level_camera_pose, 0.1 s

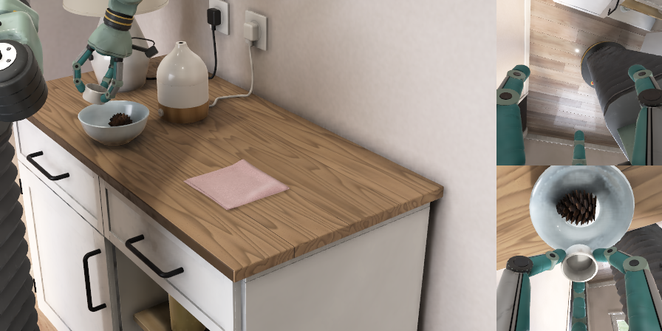R -331 640 1689, -34 94 -8, -26 -17 -95, 45, tips 0 -30 146, 26 15 146, -27 15 146. L -683 460 1528, 0 100 0, 99 0 -15, 142, tips 0 82 147, 71 -41 147, -71 -41 147. Camera 757, 0 44 90, 100 0 0
R417660672466594492474483405045t500500500i500500500m500500500 L329615632500600500599500485142t500500500i500500500m500500500

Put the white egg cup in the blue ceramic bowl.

R417662672466594492474483405031t500509497i487493495m511493495
